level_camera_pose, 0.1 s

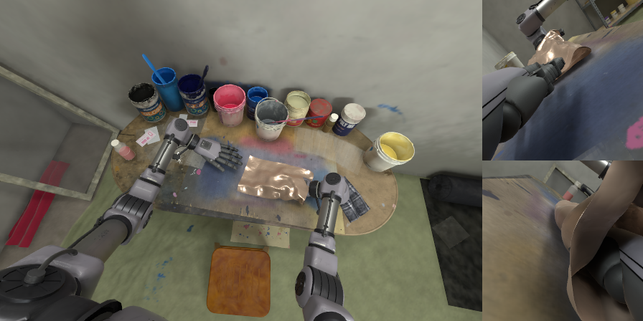R 164 792 226, -36 92 13, -88 -38 29, 30, tips 55 104 74, 30 144 96, 5 154 101, -20 145 98, -44 122 86. L -91 761 338, 35 93 -12, -88 37 31, 29, tips 56 -104 74, 30 -143 97, 5 -153 102, -20 -144 97, -44 -122 86. Base. Camera 1248, 0 91 42, 100 0 0
R541698307464592513412462529030t500500500i500500500m500500500r500500500l500500500 L477690334535593488412537531029t500500500i500500500m500500500r500500500l500500500 B500500500

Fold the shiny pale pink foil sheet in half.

R541699306466593511411464529015i500497503m500495506r500500499 L483691329535593487413537532029r500499500l500501501
